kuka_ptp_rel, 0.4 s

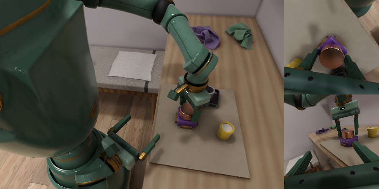R joints 28 47 -91 117 -94 -37 -42, 305 -15 75, 53 84 0, 84 -53 0, 110. L joints 74 24 -84 97 102 -108 135, 457 78 69, 0 0 -100, -48 88 0, 70. Torso joints 314. Base. Camera 369 -338 601, -11 66 -74, 99 13 -4

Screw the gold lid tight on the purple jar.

R: PTP_REL {A1 0.00, A2 0.02, A3 0.02, A4 0.06, A5 0.04, A6 0.03, A7 -0.06}
L: PTP_REL {A1 1.18, A2 0.03, A3 -1.45, A4 -0.08, A5 0.29, A6 1.30, A7 15.47}
